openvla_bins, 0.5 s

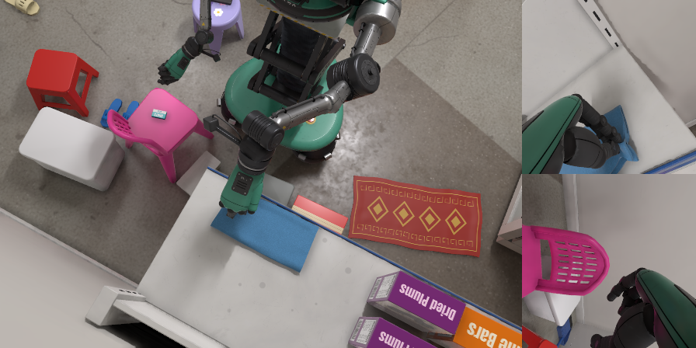R -362 -374 1779, -78 0 62, -22 94 -27, 34, tips 15 13 125, 15 80 126, 7 43 74, -10 40 66, -21 39 60. L -58 61 1051, -3 30 95, 40 -87 28, 0, tips 14 -38 125, 23 -48 125, 6 -50 126, -10 -40 57, -21 -40 52. Camera 2189, 2 -28 -96

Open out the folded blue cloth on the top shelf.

128 128 128 128 128 128 90 128 128 128 128 128 128 128 128 128 128 128 128 128 128 128 127 130 119 129 128 128 0 128 128 128 128 128 128 128 128 128 128 126 127 127 127 128
